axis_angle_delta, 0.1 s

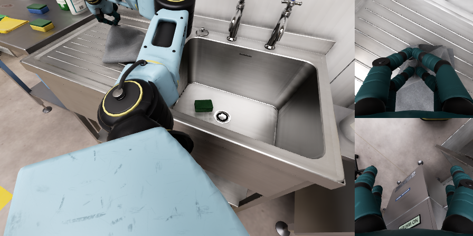R 418 -242 1033, 0 0 -100, 0 100 0, 112, tips 19 -66 131, 19 66 131, -19 66 131, -19 -66 131. L 69 834 1024, 25 63 -74, 95 -29 7, 0, tips 19 3 132, 19 -7 133, -19 -6 132, -19 11 133. Camera 77 71 1298, 20 56 -80, 94 -34 0

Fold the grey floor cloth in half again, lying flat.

right position: 0.0 0.0 0.0; rotation: 0.96 0.15 -0.22 0.1; thumb: 0.0 0.0 0.0; index: 0.0 0.0 0.0; middle: 0.0 0.0 0.0; ring: 0.0 0.0 0.0
left position: 0.4 -2.2 1.0; rotation: -0.28 0.96 0.00 4.4; thumb: 0.0 -1.7 -1.0; index: 0.0 2.7 -1.6; middle: 0.0 2.6 -1.6; ring: 0.0 -2.7 -1.5
